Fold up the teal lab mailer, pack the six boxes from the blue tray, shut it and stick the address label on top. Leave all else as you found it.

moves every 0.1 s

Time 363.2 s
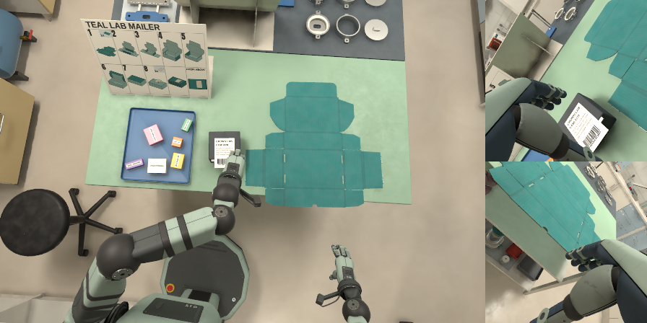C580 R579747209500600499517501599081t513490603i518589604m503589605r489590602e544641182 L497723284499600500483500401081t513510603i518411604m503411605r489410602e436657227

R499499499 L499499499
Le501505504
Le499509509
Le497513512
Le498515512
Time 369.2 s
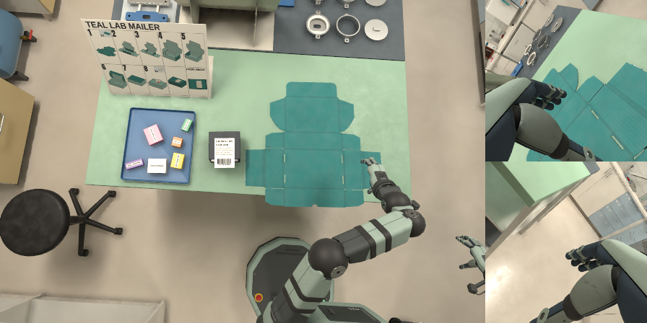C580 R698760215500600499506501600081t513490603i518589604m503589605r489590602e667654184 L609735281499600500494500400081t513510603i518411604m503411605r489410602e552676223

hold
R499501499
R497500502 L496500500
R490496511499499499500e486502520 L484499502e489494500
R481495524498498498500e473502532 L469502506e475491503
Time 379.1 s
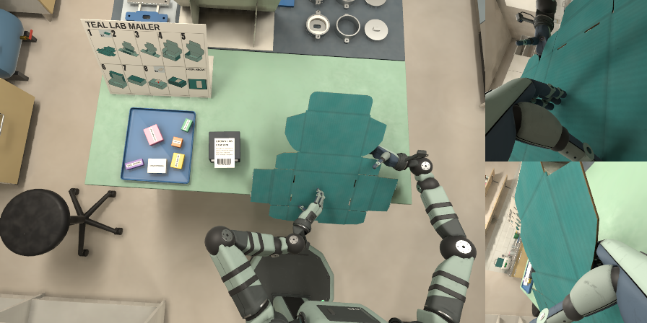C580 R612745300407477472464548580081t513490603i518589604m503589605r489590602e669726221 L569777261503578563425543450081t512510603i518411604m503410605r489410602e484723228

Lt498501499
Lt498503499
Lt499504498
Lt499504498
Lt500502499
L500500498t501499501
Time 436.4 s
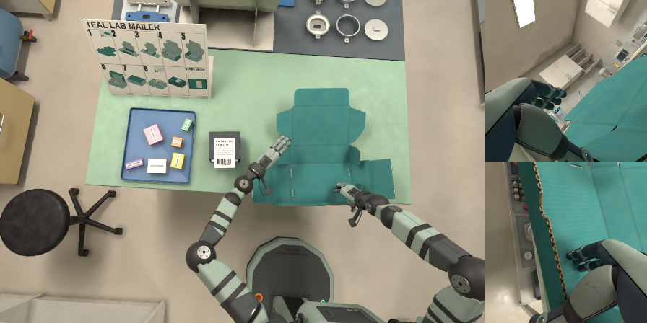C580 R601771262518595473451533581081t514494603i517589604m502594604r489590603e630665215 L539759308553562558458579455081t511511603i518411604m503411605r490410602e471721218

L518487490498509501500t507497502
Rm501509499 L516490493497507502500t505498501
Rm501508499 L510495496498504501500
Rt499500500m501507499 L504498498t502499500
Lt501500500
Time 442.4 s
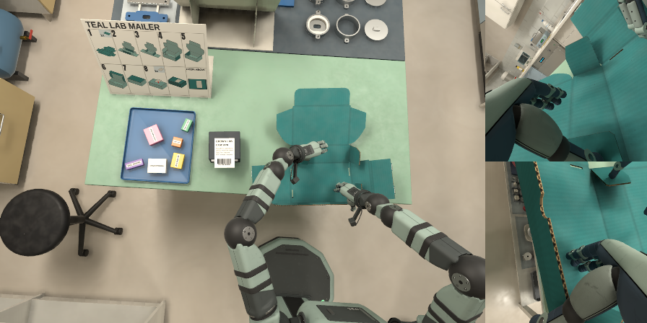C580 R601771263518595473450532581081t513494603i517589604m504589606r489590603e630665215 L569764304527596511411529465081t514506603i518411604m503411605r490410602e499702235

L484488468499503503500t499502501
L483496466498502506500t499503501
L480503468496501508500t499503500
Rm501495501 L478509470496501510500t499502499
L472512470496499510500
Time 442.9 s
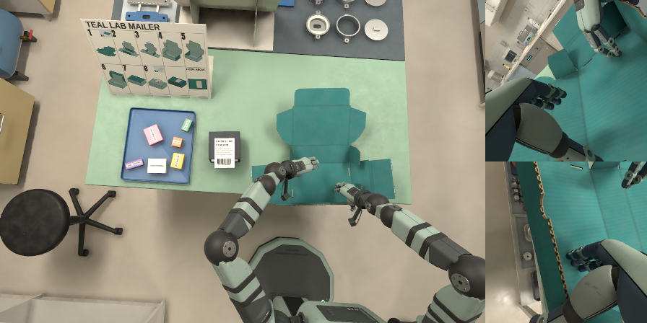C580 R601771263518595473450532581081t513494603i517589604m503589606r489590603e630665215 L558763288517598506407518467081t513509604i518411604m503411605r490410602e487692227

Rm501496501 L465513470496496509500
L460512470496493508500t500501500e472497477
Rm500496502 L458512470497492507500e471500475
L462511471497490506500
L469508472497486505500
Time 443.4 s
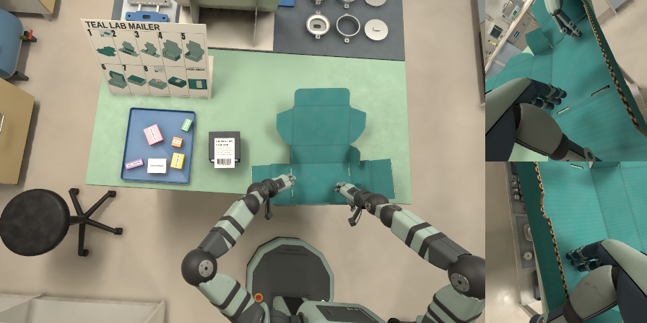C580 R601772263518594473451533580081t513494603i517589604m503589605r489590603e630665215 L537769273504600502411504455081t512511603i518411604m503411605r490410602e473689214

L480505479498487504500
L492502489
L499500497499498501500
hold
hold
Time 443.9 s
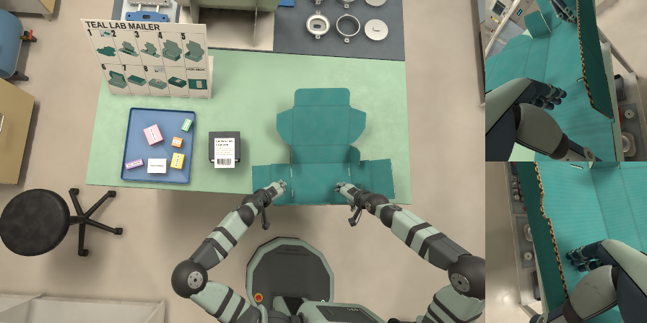C580 R601772263518595473450533580081t513494603i517589604m503589605r489590603e630665215 L531771267500600500417500444081t513511603i518411604m503411605r490410602e468689209

hold
hold
Rm501496502
hold
hold
hold
hold
Rm501497502
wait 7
Rm500497501
hold
hold
hold
Rm501497502
hold
hold
hold
hold
hold
hold
L498500498
L483500487500502500500
L468499474500505500500
L466499464500506500500
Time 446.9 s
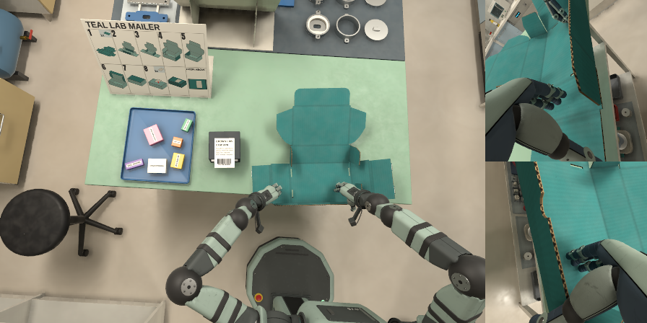C580 R601772263518595473450533580081t513494603i517589604m504589605r489590603e630665215 L524771262500600500415500447081t513511603i518411604m503411605r490410602e463691202

Rm500498502 L473500459500506501500
L486501455500505501500
L499502455500505501500
L516505472
L529507494499502501500
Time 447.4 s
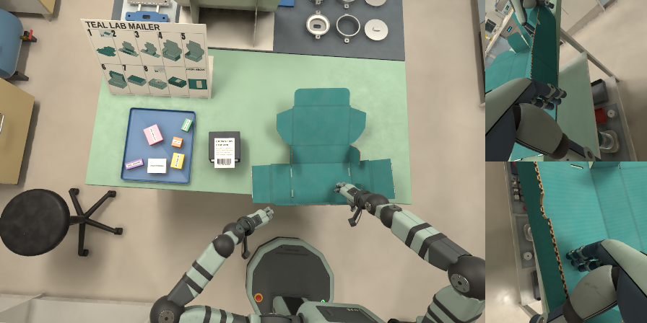C580 R601771263518595473451533581081t513494603i517589604m503590605r489590603e630665215 L519772242500600501411501455081t513511603i518411604m503411605r490410602e453703184

L528506514499502500500e516475535
L519503525500503500500
L511500530500505499500
L510497531500507500500r499500500
L513497531500508500500
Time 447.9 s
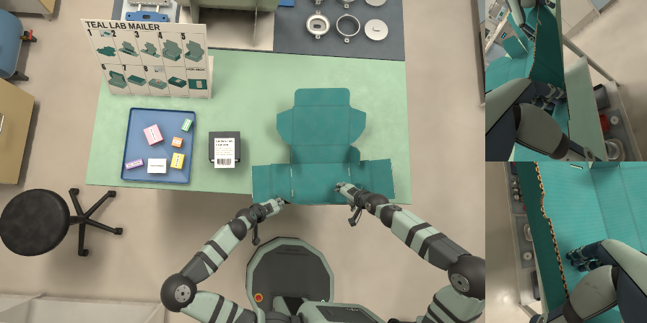C580 R601771263518595473451533581081t513494603i517589604m503589606r489590603e630665215 L528773253500600500408500462081t513511603i518411604m503411605r490410602e463692202

Rm501498501 L516497531500508500500
L518498529500509500500
L519498527501509500500m500499500
L522499521501509500500
L526499514500510500500
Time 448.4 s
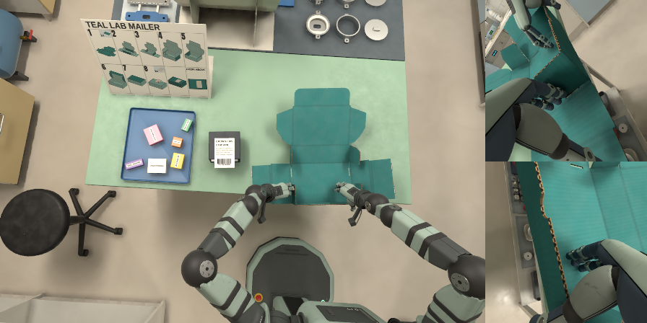C580 R601772263518595473450533581081t513494603i517589604m504589605r489590603e630665215 L537772268500600500403500477081t513511603i518411604m504411606r489410602e476688216

Rm500499501 L528500504500511500500
L527501495500512500500
L522501489500511500500i500498499
L517501488500508500500
L509501492500505500500i501497499
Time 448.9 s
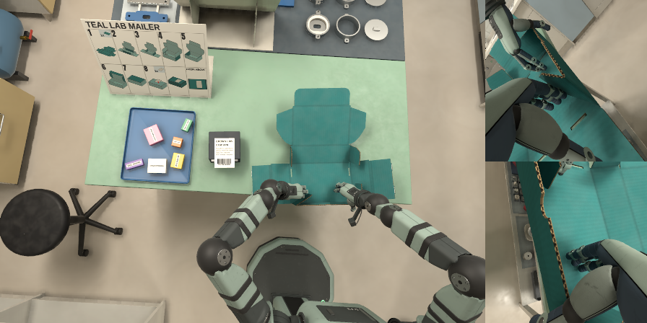C580 R601772263518594473450533580081t513494603i517589604m503590605r489590603e630665215 L548773266500600500400500495081t513511603i517412605m504410606r489410602e484687223

Rm501498502
L501500499
L499500501500499500500
L485498509500494500500
L469496516500489500500e483505489
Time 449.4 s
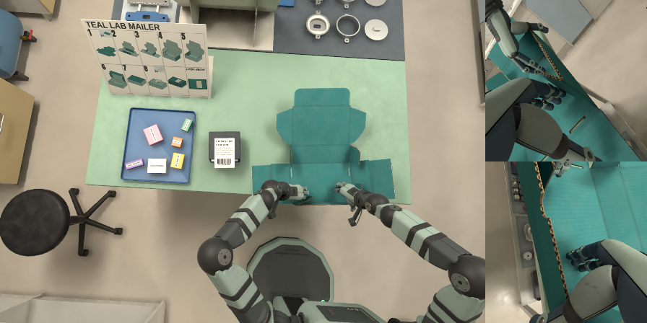C580 R601772263518595473451533581081t513494603i517589604m503590605r489590603e630665215 L549773266500600500400500496081t513511603i518410604m504410606r489410602e484687222

L456494512500488500500
L455494504500490500500i500501500
L471496499500494500500
L490498499
hold
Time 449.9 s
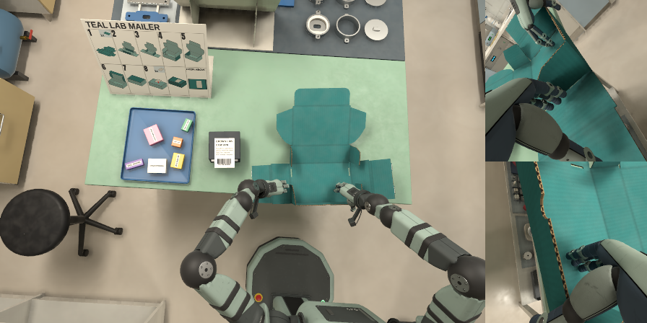C580 R601772263518595473451533581081t513494603i517589604m503590605r489590603e630665215 L531771270501600500402501480081t513510603i518411604m504410606r489410602e474688215

hold
Rt499500500
hold
hold
Rm500499502
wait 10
Rm501499501
hold
hold
hold
hold
hold
hold
hold
Rm500499501
hold
hold
hold
hold
Rt499501502
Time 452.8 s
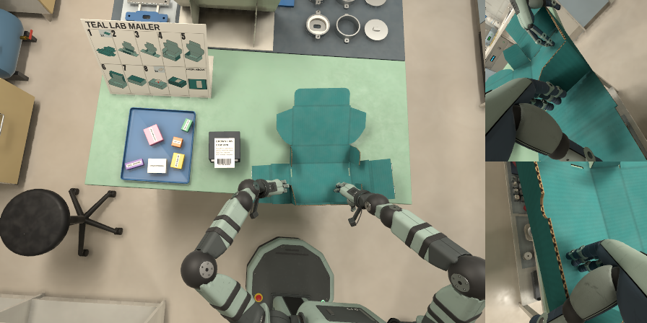C580 R601772263518595473450533580081t513494603i517589604m503590605r489590603e630665215 L531771270500600500402500480081t513510603i518411604m504410606r489410602e474688215

Rt500510503
Rt502515503
Rt502511502
Rt502508500
Rt502506498
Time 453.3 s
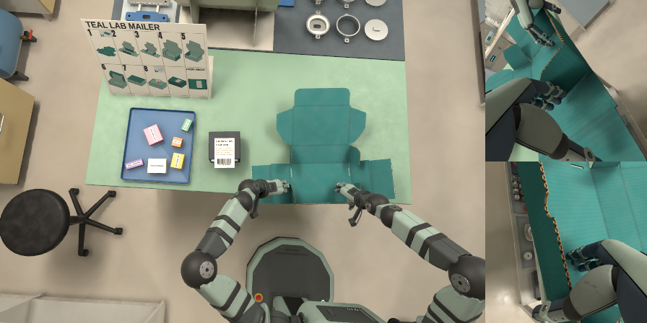C580 R601772263518595473450533580073t515504605i517589604m503590605r489590603e630665215 L531771270500600500402500480081t513510603i518411604m504410606r489410602e474688215

Rt502508498
hold
Rt498488500
Rt498487501
hold
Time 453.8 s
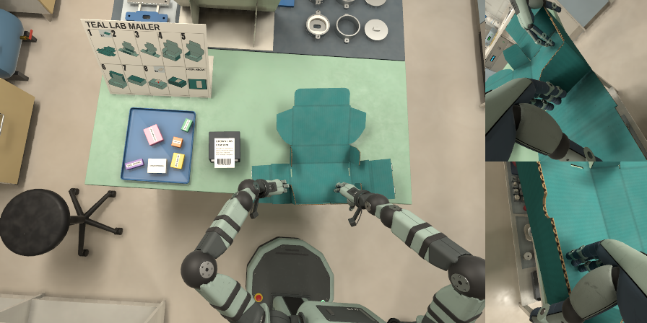C580 R601772263518595473450533580079t515498604i517589604m503590605r489590603e630665215 L531771270500600500402500480081t513510603i518411604m504410606r489410602e474688215

Rt498494499
Rt500505500
Rt501515501
Rt501514501
Rt500507500
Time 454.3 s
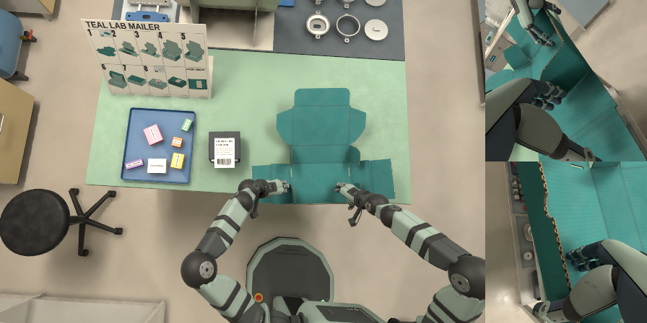C580 R601772263518595473450533580072t516505605i517589604m503590605r489590603e630665215 L531771270500600500402500480081t513510603i518411604m504410606r489410602e474688215

Rt499499500m500500501
Rt498496500
Rm500502501
hold
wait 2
L494487502494492491500t500497501i500508502m500504500r500503500
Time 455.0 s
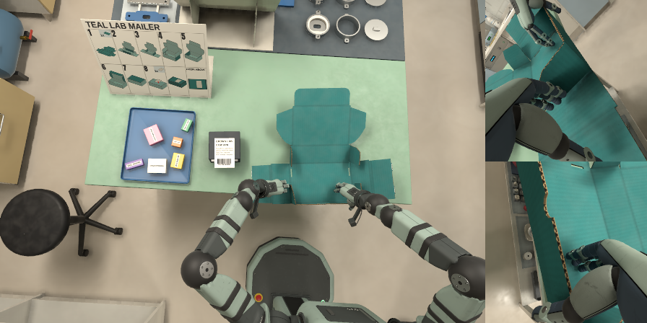C580 R601772263518595473450533580075t515502605i517589604m503590605r489590603e630665215 L531771270500600500402500480081t513510603i518411604m504410606r489410602e474688215

L487474504488485481500t500496501m500505499r500505500
L483466506483479474500t500496501i500507501m500504500r500505500
L485467510480476470500t500495501m500505500r500505500
L496478521478474467500t500496501m500502500r500504500
L508492531478474467500t500484502i499507501m500505500
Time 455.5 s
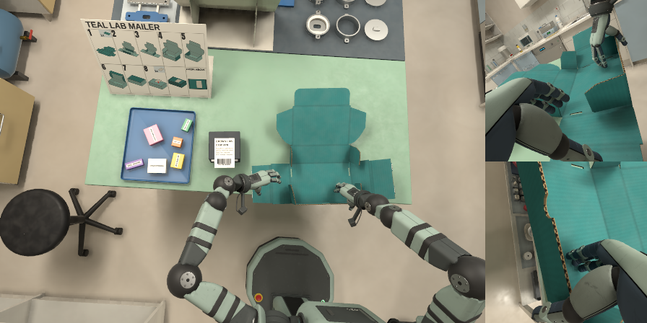C580 R601772262518595473451533581075t515502605i517589604m503591605r489590603e630665215 L526756274548586480424529442073t513504605i518420605m504417605r489418602e463700207

L515502537478474467500t500498500i500499500m500502500
L518504538479474467500t500494500i500504500m500503500
L519504537479474467500t501486500i500508500m500505500
L521504536479474468500t500505499i500498500m499500500
L527505530481477472500t500509499
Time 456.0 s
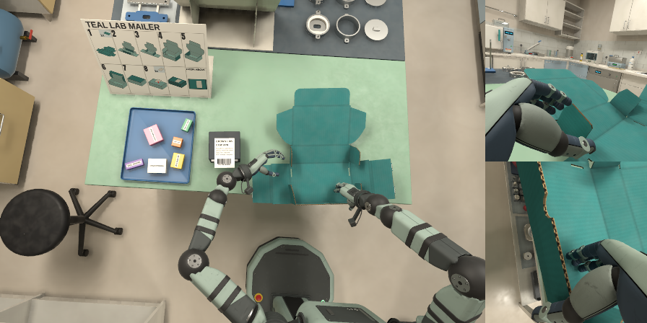C580 R601772263518595473450532581075t515502605i517589604m503590605r489590603e630665215 L536756294592537489478526406054t513491606i518426606m504422605r489419602e467721213

L535505523483482479500i500493499m500497500
L541503514487490488500t500504499e515516512
L541503506490496495500
L527504500491499499500
L511504495491500500500
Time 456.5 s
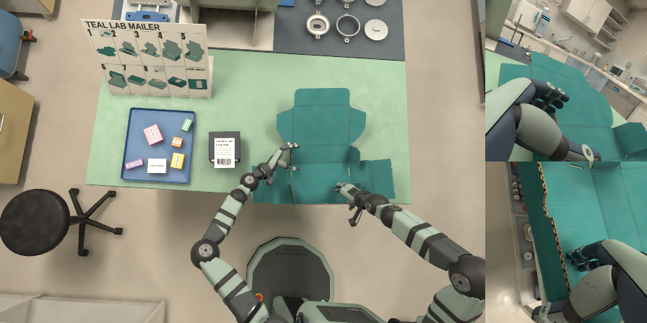C580 R601772263518595473450532581075t515502605i517589604m503590605r489590603e630665215 L553757300599516499498506400070t513502605i518420605m504419605r489419602e473728218

L502501489498500500500
L501497484506500501500
L502497480510500501500
L503497480510500501500r500502500
L503498481507500500500
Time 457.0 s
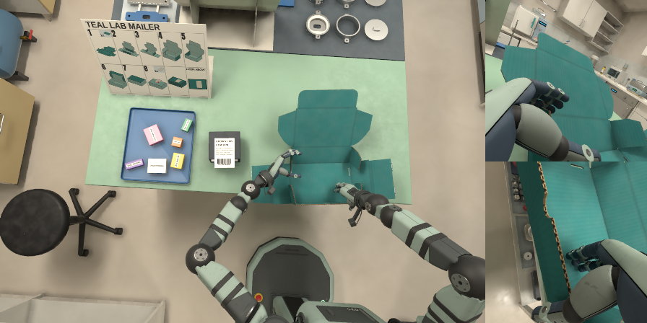C580 R601772263518595473450533581075t515502605i517589604m503590605r489590603e630665215 L554756293598517501498514401070t513502605i518419605m504419605r490417602e469728214

L503499483505500500500
L502499490r500503501
L501500496
hold
Lr499503501
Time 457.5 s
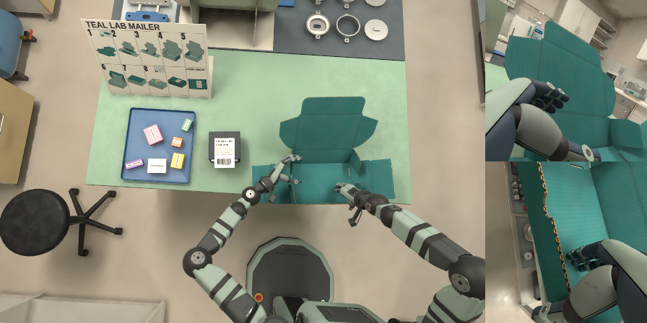C580 R601772263518595473450533581075t515502605i517589604m503590605r489590603e630665215 L554756288599517501498518402070t513502605i518419605m504419605r490418602e468728212

L502500499r499504501
L503501493
L505501487r499504500
L505502482498500500500
L504503480497500500500
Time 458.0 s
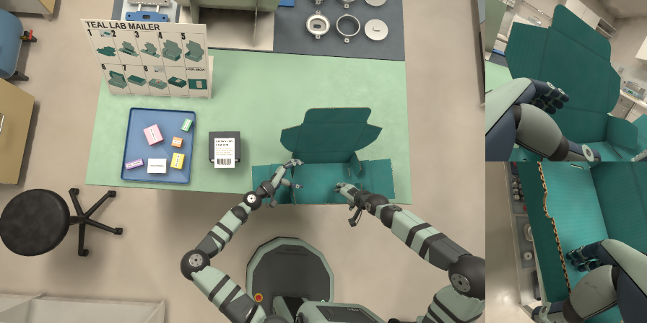C580 R601772263518595473450533581075t515502605i517589604m503590605r489590603e630665215 L555756283599517501498518402070t513502605i518419605m504419605r490419602e466728210

L503504479494500500500
L502505480491500500500
L502506482489500499500
L502506485490500499500
L501507490498501500500r498503501
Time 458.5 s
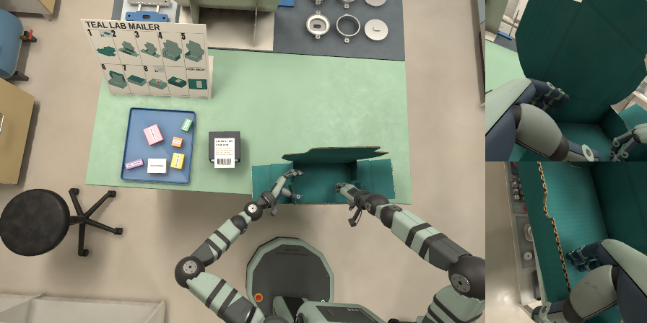C580 R601772263518595473450533581076t515502605i517589604m503590605r489590603e630665215 L556757275599516499498506400070t513502605i518419605m504419605r491420602e462726206

L500507494508502501500
L500508497513503501500
L501508497513503501500r497502501
L501506498508502500500
L501505498503501500500t497501500
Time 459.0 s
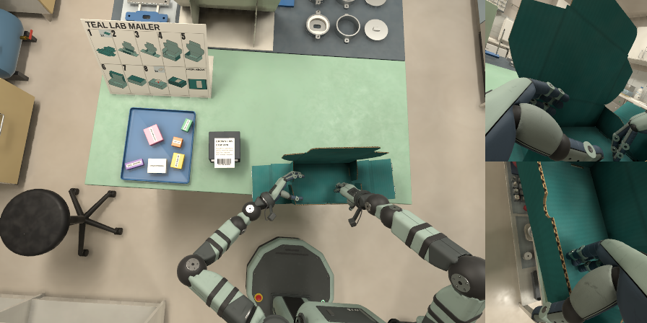C580 R601772263518595473450533581076t515502605i517589604m503590605r489590603e630665215 L555759273598517498494524403068t517500605i518419605m504419605r489420603e463729206

L501505499r499501500
Lt494502499
Lt494501499i500502500m500502500r500501500
L501505500500500500500t495497499i500506500m500505500r501504500
L501505499501501500500t495497499r501507500
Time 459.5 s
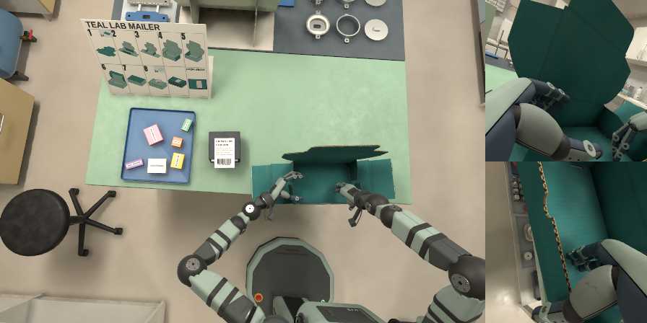C580 R601772263518595473450533581075t515502605i517589604m503590605r489590603e630665215 L555759273598517497493524403062t518497605i518423605m504423605r490422602e464729206

Rt499501500 L502506499502503500500t495496500i500506500m500505500r500504500
Rt500504500 L502506500503503500500t495496500i500505500m500505500r499504500
Rt500506500 L502506500502502500500t495500500i500501500m500502500r499505500
L501506500502502500500t495485499i500509500m500504500
Lt497471494i500517499m500508499
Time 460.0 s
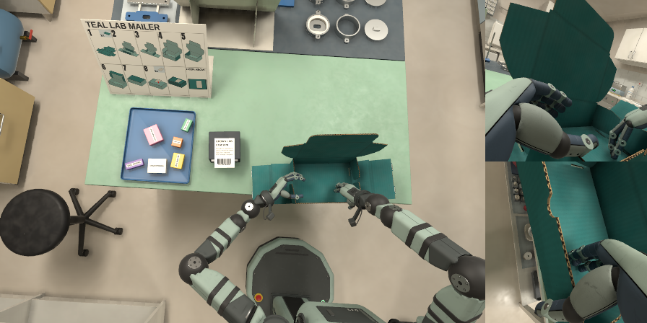C580 R601772263518595473450533580070t514507605i517589604m503590605r489590603e630665215 L556760272598517493489529405042t518485605i518433605m504429605r491427602e464730207

Lt497469492i500518497m500510498
L501504500t497488497i500507499m500506499
Lt497507502i500496500m500501500
Lt497516505i500491502m500497501
Lt497517504i500492501m500496501
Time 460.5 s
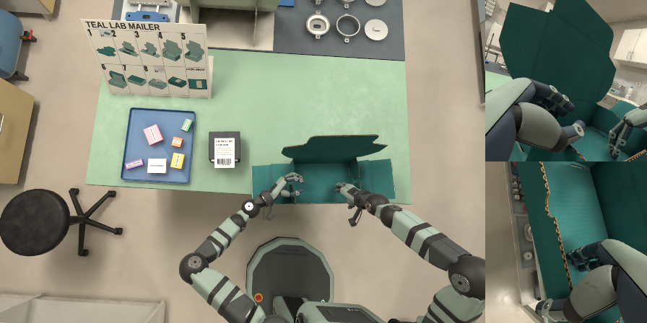C580 R601772263518595473450533580069t514508605i517589604m503590605r489590603e630665215 L556760273598517494489530405023t517472603i518438605m504434605r491428602e465730208

Lt496515503i500494501m500496501
Lt496512501i500495500
Lt496510500m500498500
Lt496509500
Lt495508500i500498500
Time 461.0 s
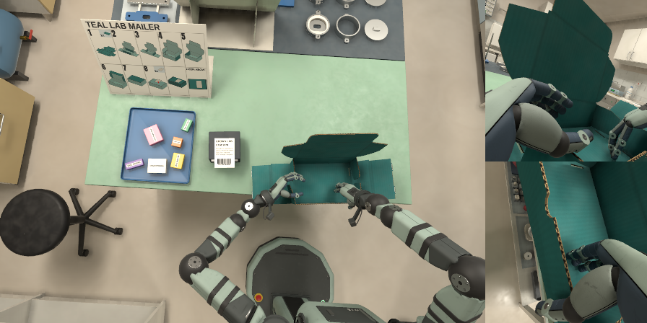C580 R601772263518595473450533580069t514508605i517589604m503590605r489590603e630665215 L556760273598517493489529405038t518482604i518432605m504431605r491428602e465730208

Lt495507500
Lt495501500i500504500m500505500r499506500
L501506499497500500500t496496500i500507500m500506500
L501507498495500500500t496492498i500509499m500507499
L501507498494499500500t496495499i500505500m500503500
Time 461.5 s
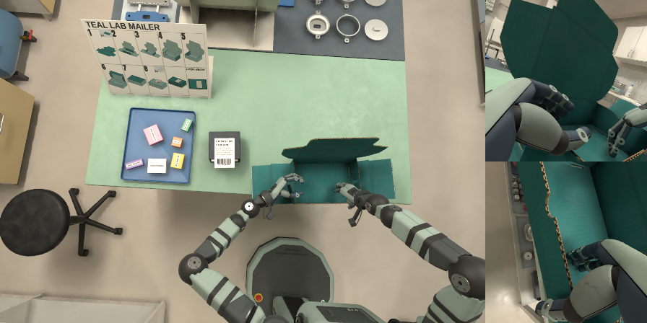C580 R601772263518595473450533580069t514508605i517589604m503590605r489590603e630665215 L556760272598517493488526404026t517477603i518439605m504437605r491433602e464729207

L501507499493499500500t496501500i500501500
L501507499493500499500t496505501i500498500m500499500e500505498
L501507500492500499500t496507501
L500508500i500498500m500499500
L500507500t496506500m500499500
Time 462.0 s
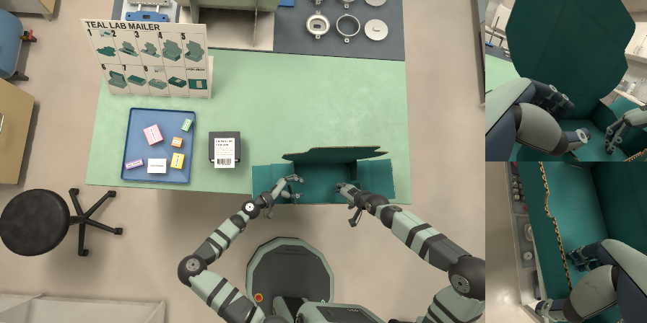C580 R601772262518595473450533581070t515508605i517589604m503591605r489590603e630665215 L556760272598516491489518402030t516479604i518438605m504437605r491435602e464729206

Lt497505500i500498500
hold
Lm500499500
Lt497504500
hold
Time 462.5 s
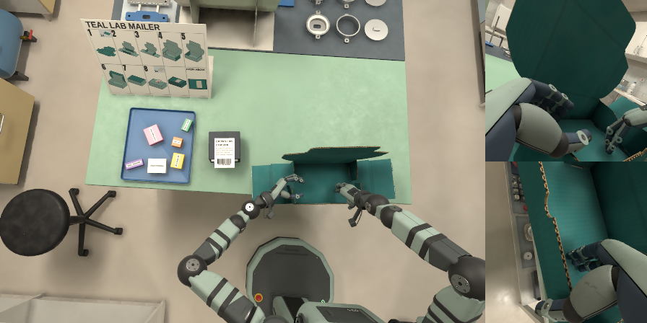C580 R601772262518595473450533581070t515507605i517589604m503591605r489590603e630665215 L556760272598516491489518402033t516481604i518436605m504435605r491435602e464729206

Rm500500501
Rm500500501
R503500495t500499500m500500501
R503487492m500500501
R503470489t500498500m500499500
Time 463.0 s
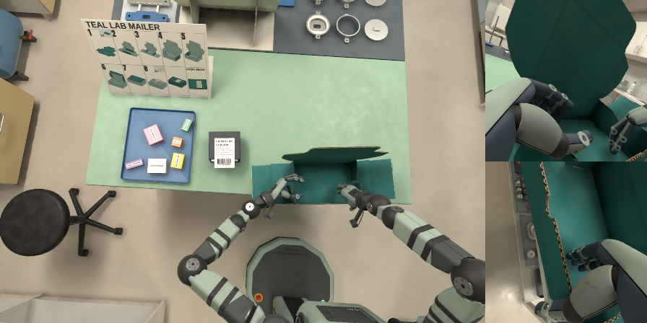C580 R601768261519594470451535580071t515507605i517589604m503591606r489590603e630663214 L556760272598516491488517402035t517483604i518436605m504435605r492436602e463729206

R502456487t499496500m500499500
R506456484500495501500t499491500
R513463483502487503500t499486499 L500507500498500500500
R524478484504476507500t499486498
R535491486506465511500
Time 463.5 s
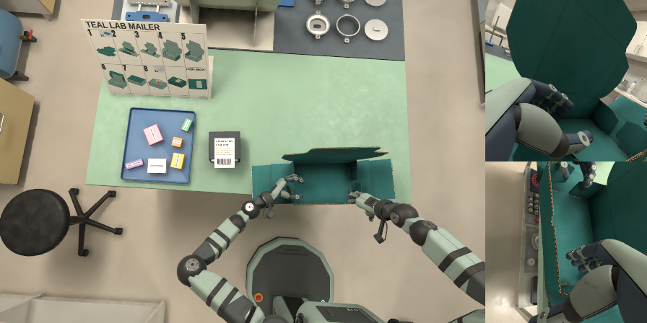C580 R608750253519596479430528566081t513491604i517589604m503590605r489590603e640652199 L556760272598516491488517402035t517483604i518436605m504435605r492436602e463729206

R540500489507459513500
R540502491507457513500t500499500m501499500e553516495
R541507495508464518500
R545514498509475525500
R550521499508486533500
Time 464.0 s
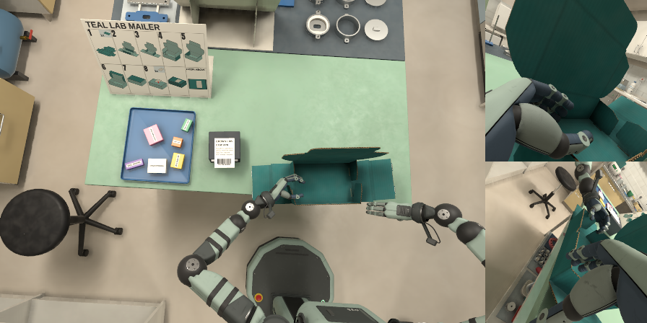C580 R629754250490600501402490515081t513489603i517589604m504590605r489590603e670662195 L556760272598516491488517402035t517483604i518436605m504435605r492436602e463729206

R551526500506493537500
R552524501504499532500
R551517504503503523500
R540509512502505515500
R527507522501506510500
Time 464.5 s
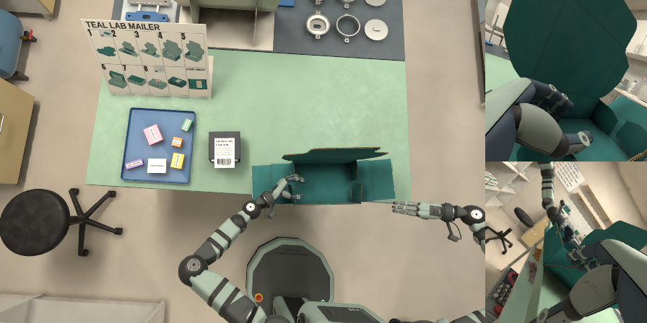C580 R653763253448585509416447514081t513489603i517589604m504590605r489590603e695695189 L557760272598516491488517402035t517483604i518436605m504435605r491436602e463729206

R512505535501505507500
R500504545501504504500
R493502544500503502500
R491501537
R492500523
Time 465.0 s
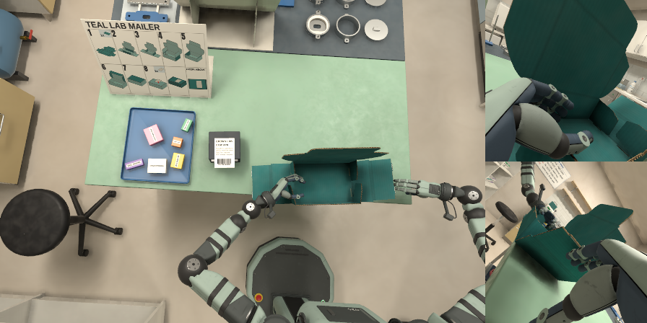C580 R653764273444582512420443518081t513489603i517589604m504590605r489590603e692712200 L557760272598516491488517402035t517483604i518436605m504435605r492436602e463729206

R495500510
hold
hold
hold
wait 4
R492500501500500501500
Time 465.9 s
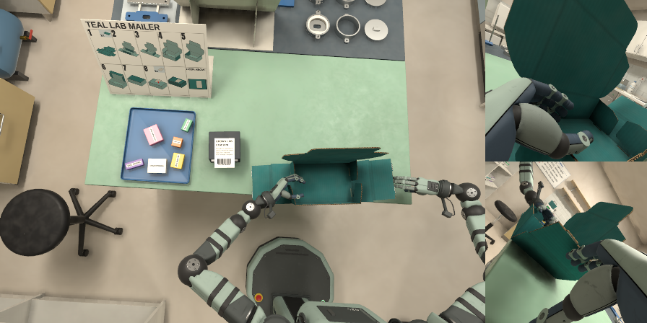C580 R652764274444582512420443518081t513489603i517589604m504590605r489590603e691713202 L557760272598516491488517402035t517483604i518436605m504435605r492436602e463729206

R484500502501499503500
R477494501501499504500
R475488500501499504500
R473484499501498504500
R472485499501498504500
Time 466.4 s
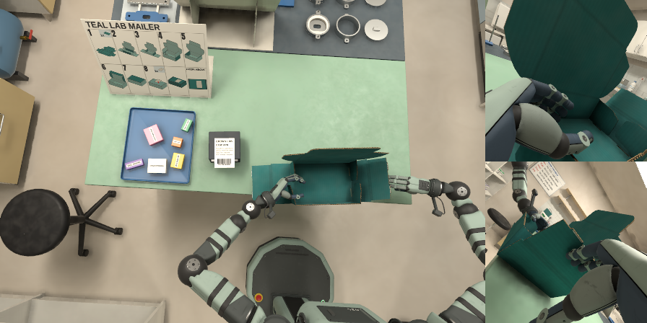C580 R642761274439578512423438516081t513489603i517589604m504589605r489590603e690712204 L557760272598516491488517402035t517483604i518436605m504435605r492436602e463729206

R471487500501498504500
R471490500500497504500
R474493500500497503500
R478496500500497502500
R486498499i501501500
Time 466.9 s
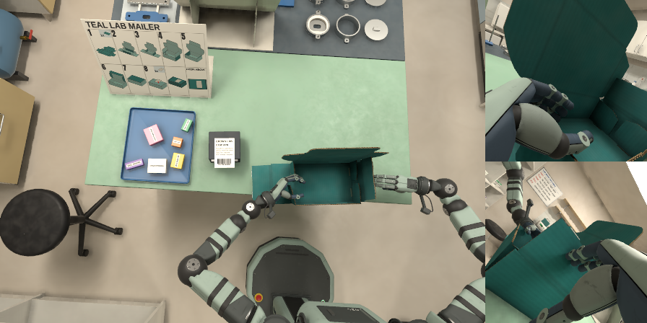C580 R627756275434574510427433511081t513489603i517589604m504589605r489590603e687710207 L557760272598516491488517402035t517483604i518436605m504435605r492436602e463729206

hold
R499499500
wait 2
Ri500502499
Lt496488499i500510500m500506500r498503500
L498507502t498474493i500518497m500510498
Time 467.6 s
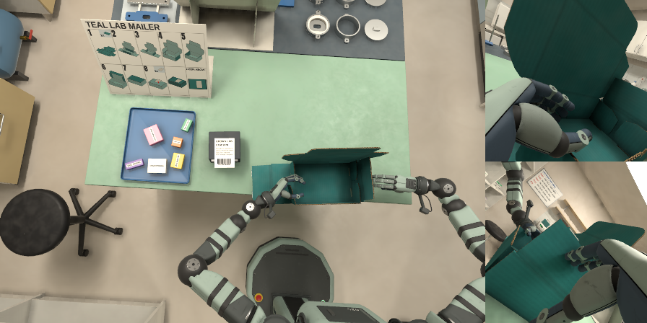C580 R627755275434574510427433511081t513489603i518587605m504589605r489590603e687710207 L557761272598516491488517402031t517481604i518438605m504436605r492437602e463729206

L498507502500499500500t501463484i499523493m500513496
Ri500504499 L499507502t501475488i499515495m500510497
L499506502t499496499i500502500m500503500
L498506503499500500500t498507504i500499501m500497502
L498506503t498512505i500496501m500495502
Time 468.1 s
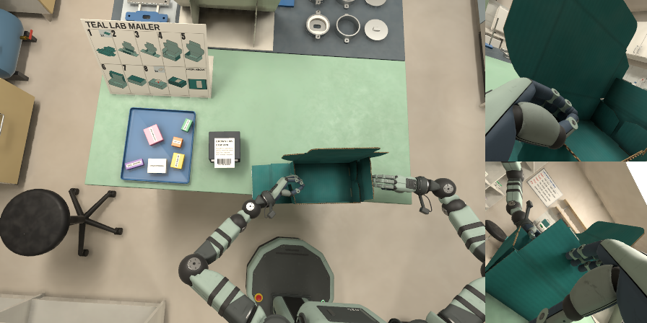C580 R627755275434574510427433511081t513489603i518589604m504589605r489590603e687710207 L557761272598517492489519402000t516459598i517450603m504448603r492440602e464729207

Lt498513504i500495501m500495502
Lt497512503i500494501m500496501
Lt497510503
Lt497509502i500497500m500498500
Lt497508502i500497501
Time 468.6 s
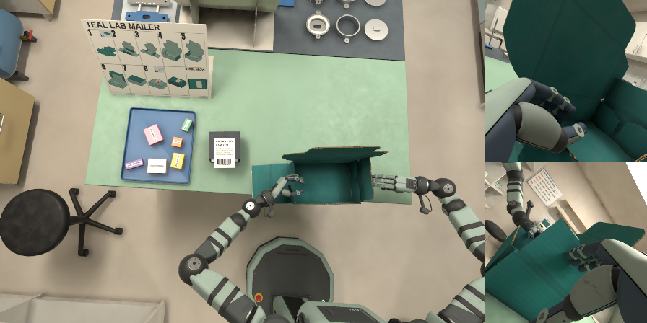C580 R627755275434574510427433511081t513489603i518590604m504589605r489590603e687710207 L557760273598517492488519403018t516473603i517443604m504442604r491441602e464729207

Ri499500500 Lm500499501
Lt496506501
hold
Li500499500
Lt496504500m500499500
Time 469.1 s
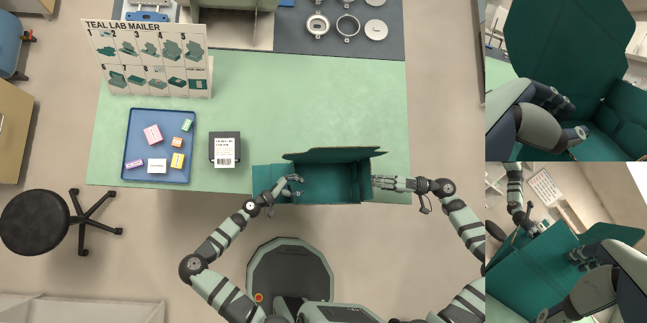C580 R627755275434574510427433511081t513489603i517589604m504589605r489590603e687710207 L557760273598517491488519402023t516476604i517441605m504441605r491441602e464729207

hold
L498508501499500499500r499498500
Ri501500500 L498509501501500499500t496502501i500502500m500502500r498500500
L498509501503499500500t497499500m500501500r498501500
L499510501503499500500t497493498i500505499m500503499
